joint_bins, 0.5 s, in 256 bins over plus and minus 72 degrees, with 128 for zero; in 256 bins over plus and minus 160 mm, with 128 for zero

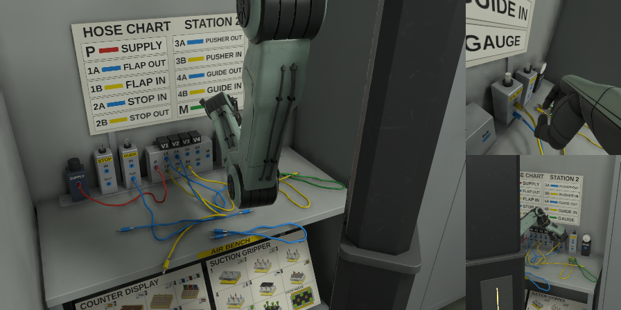R joints 57 11 96 -32 -77 74, 316 -542 119, 22 -22 -95, -60 -80 5, 5, tips 22 39 128, 24 74 131, 8 52 89, -13 49 79. Torso joints 761. Base. Camera -57 642 733, 28 -84 -46, -95 -32 0

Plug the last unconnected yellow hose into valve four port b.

143 124 113 124 163 123 10 128 128 128 128 128 128 128 128 128 128 128 128 128 128 128 128
